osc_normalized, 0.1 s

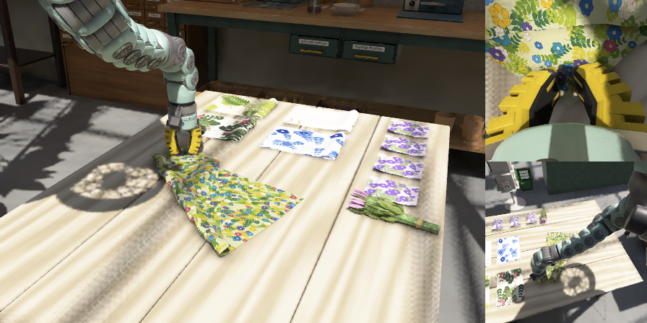R 526 265 14, 0 2 -100, -95 30 0, 17. Camera 233 -797 513, 35 83 -44, 92 -39 2

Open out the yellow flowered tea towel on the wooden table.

[-0.035, 0.027, 0.000, -0.002, -0.002, 0.027, 0.65]
